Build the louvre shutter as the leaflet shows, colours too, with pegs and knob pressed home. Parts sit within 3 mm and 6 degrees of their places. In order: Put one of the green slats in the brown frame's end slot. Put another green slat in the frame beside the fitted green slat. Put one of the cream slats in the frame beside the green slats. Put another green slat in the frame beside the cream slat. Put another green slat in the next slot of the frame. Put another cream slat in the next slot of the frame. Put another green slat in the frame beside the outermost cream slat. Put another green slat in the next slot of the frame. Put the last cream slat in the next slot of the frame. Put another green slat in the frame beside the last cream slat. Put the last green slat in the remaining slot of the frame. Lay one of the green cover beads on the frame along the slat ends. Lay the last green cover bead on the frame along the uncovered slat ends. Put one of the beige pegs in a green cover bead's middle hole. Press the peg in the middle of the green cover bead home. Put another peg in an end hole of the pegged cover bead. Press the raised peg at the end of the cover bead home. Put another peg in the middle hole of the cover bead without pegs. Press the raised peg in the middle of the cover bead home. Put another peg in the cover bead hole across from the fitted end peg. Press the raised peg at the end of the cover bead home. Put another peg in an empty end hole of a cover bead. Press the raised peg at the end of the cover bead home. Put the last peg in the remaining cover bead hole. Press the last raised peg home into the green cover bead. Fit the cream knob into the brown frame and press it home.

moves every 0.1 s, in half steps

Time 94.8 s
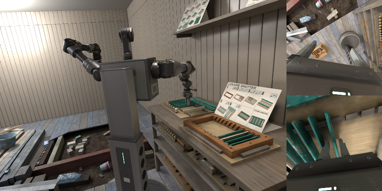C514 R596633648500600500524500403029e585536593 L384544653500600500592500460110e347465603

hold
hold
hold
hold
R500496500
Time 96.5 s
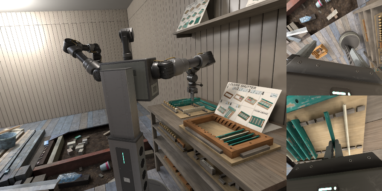C514 R600615621498600507524507403007e615519559 L384544652500600500592500460110e347465603

R518500383510498503500e552502366
R518500383512500505500e542500358
R520500381512500505500e533508349
R518500383514498505500e522516341
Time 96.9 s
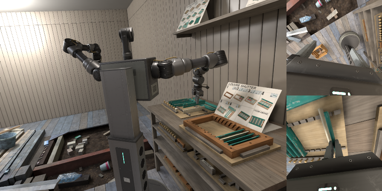C514 R604615595495599516525516405007e624520532 L384544653500600500592500460110e347465603

R520498385514498503500
R522498386514498503500
R522500384514498505500
R524498384516498506500
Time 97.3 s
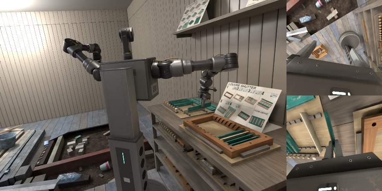C514 R608615573493597525526526407007e624525500 L384544653500600500592500460110e347465603

R526498384516500504500
R526498384514500503500e434540341
R528500384514500503500
R527500388514498505500
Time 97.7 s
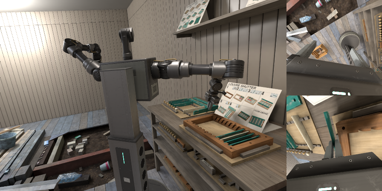C514 R613614553490594534525535410007e612532468 L384544652500600500592500460110e347465603

R527500386514498505500
R526500384514498503500e413520401
R522498384514500503500e414516413
R516498383514500503500e423510428
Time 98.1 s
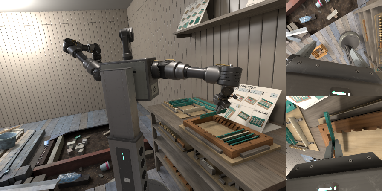C514 R619614528487589543525545414007e596536449 L384544653500600500592500460110e347465603

R510498382510500503500e426498438
R506498382510498503500
R502500382508498503500
R498500381508500503500
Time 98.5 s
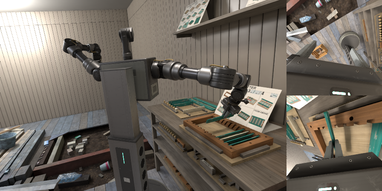C514 R620614505485586549525552418007e582534438 L384544653500600500592500460110e347465603

R493500385508500503500e453478471
R493500389508500503500e464480478
R493508409508498503500e479486490
R495514431
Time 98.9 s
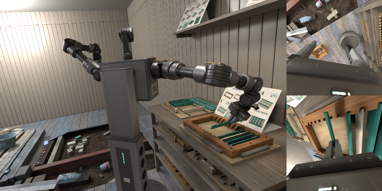C514 R619614484483582554524557421007e575530433 L384544652500600500592500460110e347465603

R498520462
R500518482
R498514496
R498508498
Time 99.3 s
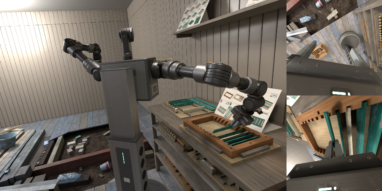C514 R619618479483582554524557422007e575531433 L384544653500600500592500460110e347465603

hold
hold
hold
R499510508
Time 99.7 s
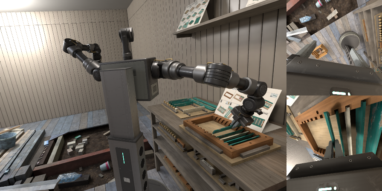C514 R619618479483582554524557422007e575531433 L384544653500600500592500460110e347465603

R497520514
R494524518
R494522516
R495520514
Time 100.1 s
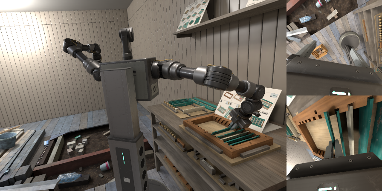C514 R618622481483582554524557422007e576534434 L384544653500600500592500460110e347465603

R497522514
R494526518
R494528521
R494526520
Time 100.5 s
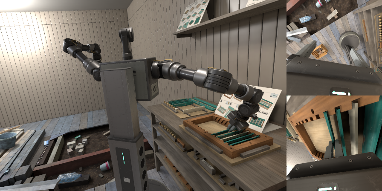C514 R617627485483582554524557422007e576537434 L384544653500600500592500460110e347465603

R497520514
hold
hold
hold
R500502502500502498510
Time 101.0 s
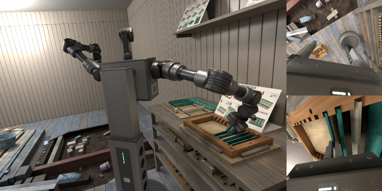C514 R616629486482582554524557422007e577539435 L384544653500600500592500460110e347465603

R500502502500502498506
hold
R500502502502500500500
R500494496
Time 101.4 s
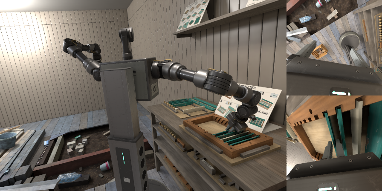C514 R616630487483582554524557422013e576539435 L384544653500600500592500460110e347465603

R503480486500500500500e494492495
R506464477
R509448471
R506442479
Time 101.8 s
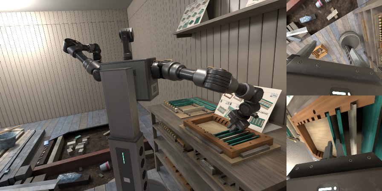C514 R617625484483582555524557422013e575536434 L384544653500600500592500460110e347465603

R500444496
R499458530498500500504
R501472566496500500500
R509490595492500499510e526522517
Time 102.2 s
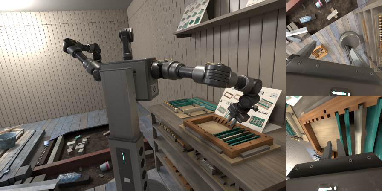C514 R618615487483583553524556421017e575531433 L384544652500600500592500460110e347465603

R513504610490500497500
R515510616490502497506
R512512618488502497500
R506508619486502497500e571516553
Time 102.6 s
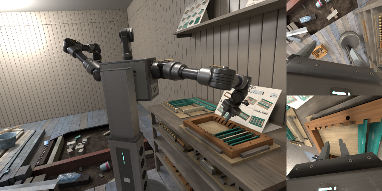C514 R620616506485586549524551417030e585536439 L384544653500600500592500460110e347465603

R500508619484500494500e578512564
R494504616484500494500e583504575
R490504618482502494500e588490587
R484502615482502494500e590480602
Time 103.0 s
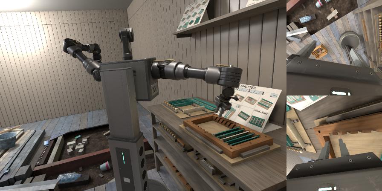C514 R619618532488592538525539412030e600537453 L384544653500600500592500460110e347465603

R482500617480502494500e593470620
R478500614480502494500
R476500614480502494500
R475502612480502494500
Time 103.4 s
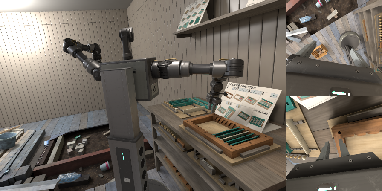C514 R615618554493596526526527407030e617530479 L384544653500600500592500460110e347465603

R473500614480502496500
R473500614480502496500
R476500614482502494500
R478500614484502494500e501470673
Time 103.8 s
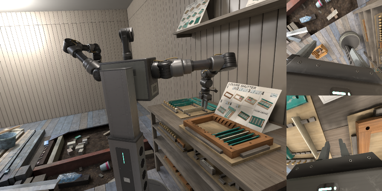C514 R611618573495599514525515404030e625523514 L384544653500600500592500460110e347465603

R482498617486500497500
R486500617486500497500
R489504613486502497500
R490514598490502495500
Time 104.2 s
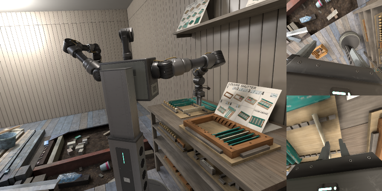C514 R607619598498600503525503403030e621520545 L384544653500600500592500460110e347465603

R495524574494500497500
R497530546
R500528520
R501520506
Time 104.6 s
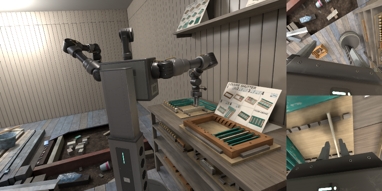C514 R606623609499600500524500403030e616523557 L384544653500600500592500460110e347465603

R500512500
R500504500
hold
hold
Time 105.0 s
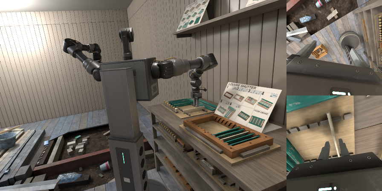C514 R606625609500600500524500403030e616524558 L384544653500600500592500460110e347465603

hold
hold
R500518500
R500534500
R500542498
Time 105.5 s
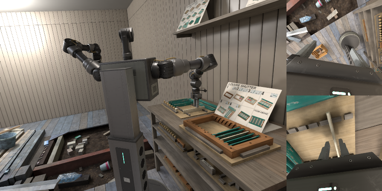C514 R606628609499600500525500403030e615526558 L384544652500600500592500460110e347465603

R500534498
R500520498
hold
hold
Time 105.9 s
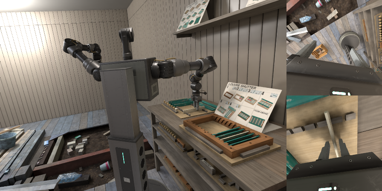C514 R606633609499600500525500403030e615529559 L384544653500600500592500460110e347465603

R500498500500500500470
hold
hold
R500500500
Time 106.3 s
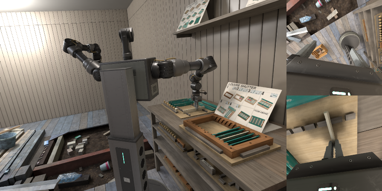C514 R606633609499600500525500403007e615529559 L384544653500600500592500460110e347465603

hold
hold
R500496500
R500478500
R500454500e502466496 Le500500500
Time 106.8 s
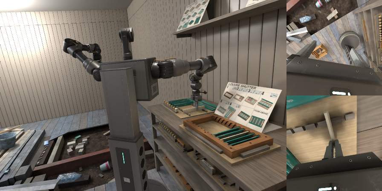C514 R606630609500600500525500403007e615528559 L384544653500600500592500460110e347465603

R500428498
R499416492
R500428476500500500500
R502454458502500500500
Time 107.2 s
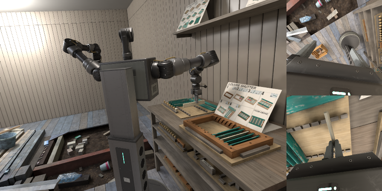C514 R606616607500600501525501403007e617519554 L384544653500600500592500460110e347465603

R507482426506500503500
R510494402510500503500
R512500385512500505500
R512500381514498505500
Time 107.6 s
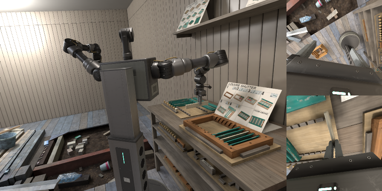C514 R608615588498600508525508403007e623519534 L384544653500600500592500460110e347465603

R516500383514498505500
R520498385516498504500
R521498388518498506500
R525500388520498506500
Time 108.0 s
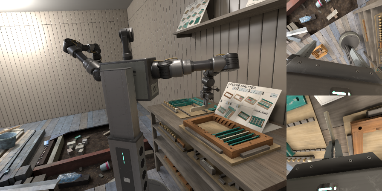C514 R612615566494598519526520405007e624524501 L384544653500600500592500460110e347465603

R525500388521498506500
R525498388520498506500e428552332
R522498386520500506500
R519500387520500506500
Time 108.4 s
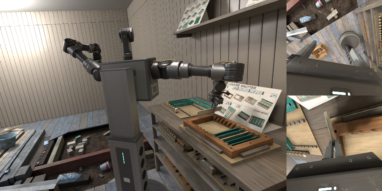C514 R617614544490594532525534409007e611534468 L384544652500600500592500460110e347465603

R518500385518498504500
R516498385518498504500e409530402
R510498384518498506500e408524414
R505498386518498506500
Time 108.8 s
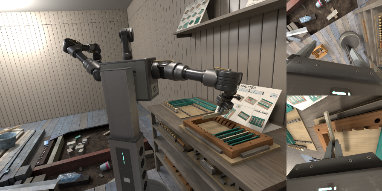C514 R620614524487590542525544414007e593540447 L384544653500600500592500460110e347465603

R498498383516498504500
R494498383514500503500
R487500384512500503500
R483502390510500503500e451464463
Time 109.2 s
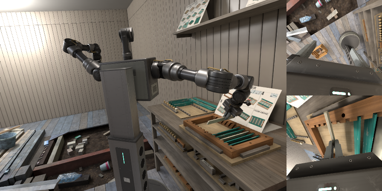C514 R619614502485585551525553419007e579538436 L384544652500600500592500460110e347465603

R485506408508498503500
R489514431508498503500
R494518461
R496520481
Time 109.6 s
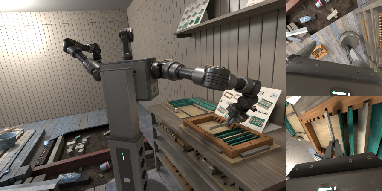C514 R616616487483582555524558422007e573534432 L384544652500600500592500460110e347465603

R500514496
R500508498
hold
hold
R495510506
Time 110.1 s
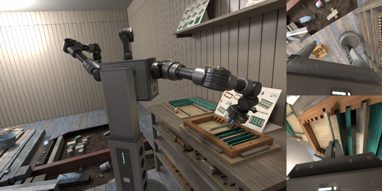C514 R617618486483582555524558422007e574534433 L384544653500600500592500460110e347465603

R493520513
R492524515
R496522516
R497522514
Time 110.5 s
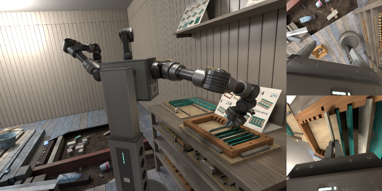C514 R615622489483582555524558422007e574537433 L384544653500600500592500460110e347465603

R494522516
R494526518
R494530521
R494526518
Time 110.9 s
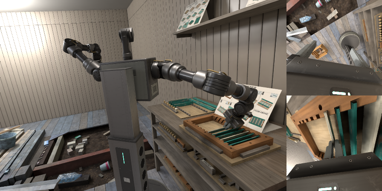C514 R614627492483582555524558422007e575541434 L384544653500600500592500460110e347465603

R497520514
hold
R500504504
hold
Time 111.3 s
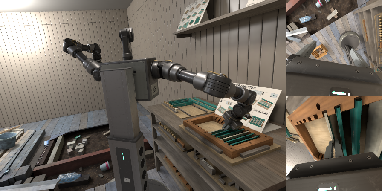C514 R614630494483582555524557422007e575542435 L384544652500600500592500460110e347465603

hold
R500500500
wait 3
R500500500500500500510
R500500500500500500506
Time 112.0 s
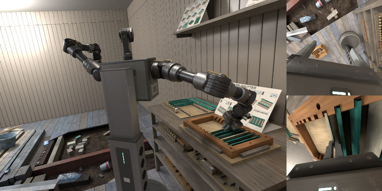C514 R614630494483582555524557422007e575542435 L384544653500600500592500460110e347465603

hold
hold
hold
R503490494
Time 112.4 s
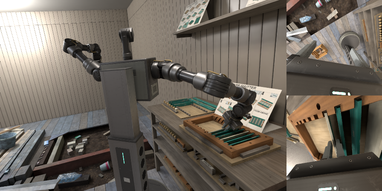C514 R614630494483582555524557422013e575542435 L384544653500600500592500460110e347465603

R503476488
R506460479
R507450473
R504446480
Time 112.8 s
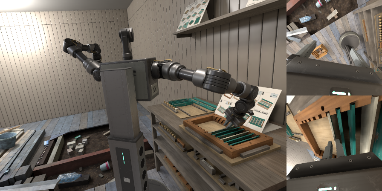C514 R615623490483582555524557422013e574537433 L384544653500600500592500460110e347465603

R500448500
R497460534494500497500
R496472564488500497505e509502507
R497488590480500494500e534514520
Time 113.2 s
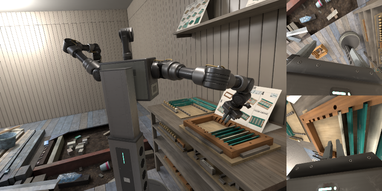C514 R614614497484585551525553419013e574534433 L384544652500600500592500460110e347465603

R502500603475500493508
R503508607469500491500
R505508607469500491503
R503510607469500491500e613490594
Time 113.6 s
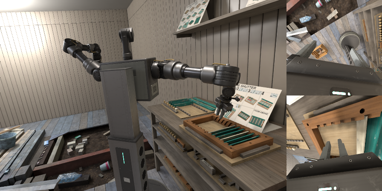C514 R615616518489594532528534410024e589534443 L384544653500600500592500460110e347465603

R503508609469500491503e619490616
R503506607469500489500
R503506607471500489500
R502508599473500491500
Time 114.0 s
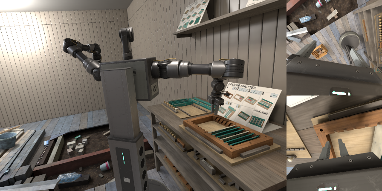C514 R615617536495599515529516406027e612530468 L384544653500600500592500460110e347465603

R501506591475500493503
R501502566480500494500
R500500544486500495500
R500500520
